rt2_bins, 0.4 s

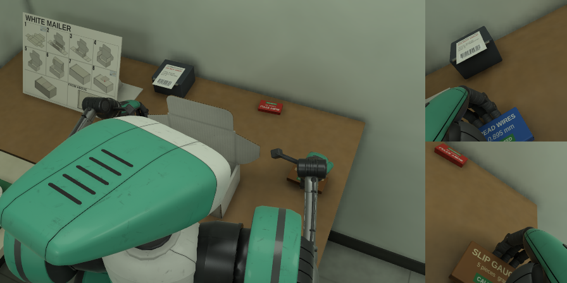R 486 -274 27, 3 8 -100, 95 -30 1, 50, tips 16 15 125, 21 80 125, 4 80 125, -13 81 121, -28 78 109. L 612 284 32, -2 -22 -98, -98 17 -2, 44, tips 16 -18 124, 21 -78 125, 4 -78 125, -13 -77 121, -28 -76 109. Base. Camera -295 -204 1094, 63 17 -76, 19 -98 -6

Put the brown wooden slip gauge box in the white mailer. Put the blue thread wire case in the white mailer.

0 128 128 145 128 128 128 160 128 128 128 128 128 128 128 128 128 128 128 128 128 128 128 128 128 144 128 128 128 176 128 128 128 128 128 128 128 128 128 128 128 128 128 128 128 128 128 128
